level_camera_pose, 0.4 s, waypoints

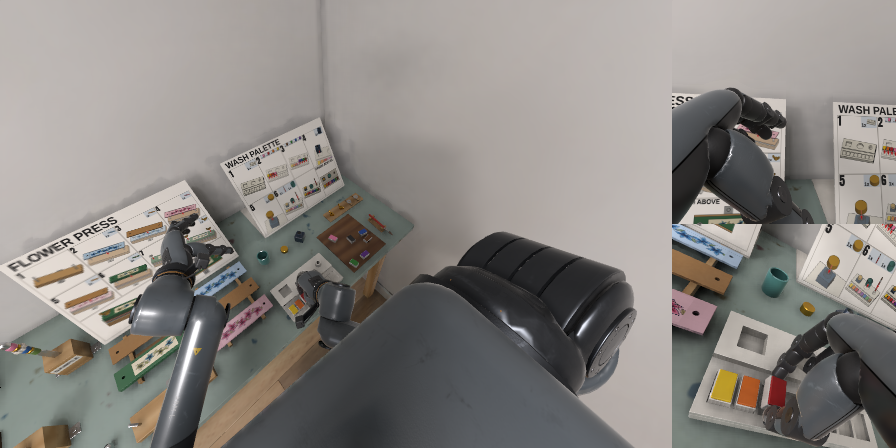R -90 697 257, -15 99 -3, -48 -4 88, 13, tips 16 26 123, 25 66 125, 6 45 63, -14 43 57. L -305 462 319, 24 65 73, 79 30 -53, 96, tips 17 13 122, 29 -106 123, 6 -107 125, -18 -107 121. Base. Camera 1535, 0 79 61, 100 0 0
R477674314485599497452496588013t500500500i500500500m500500500r500500500 L424616330524565573579530447096t500500500i500500500m500500500r500500500 B500500500

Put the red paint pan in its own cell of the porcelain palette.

R478676314485599497452496588000t502511498i499489497 L424615330
